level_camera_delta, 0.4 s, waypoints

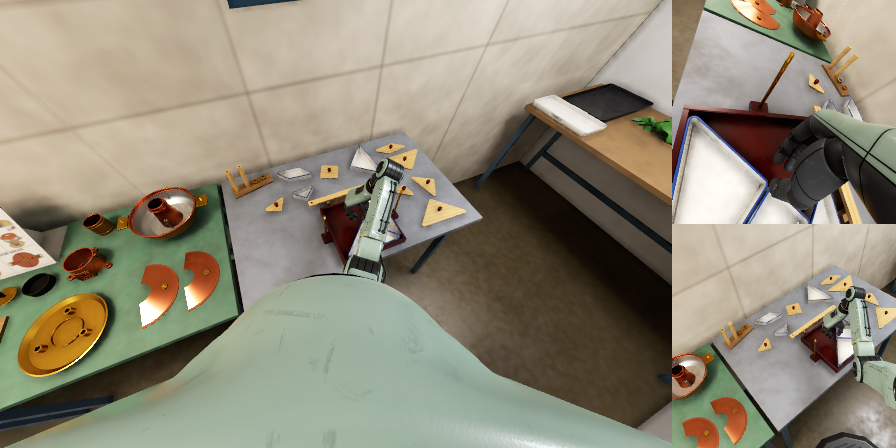R 96 764 520, 20 98 -6, -94 21 25, 20, tips 20 36 149, 30 75 150, 8 76 150, -13 48 79. Base. Camera 1665, 0 84 54, 100 0 0

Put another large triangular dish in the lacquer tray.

R518499622499504494499t500499500i500500500m500500500r500500500
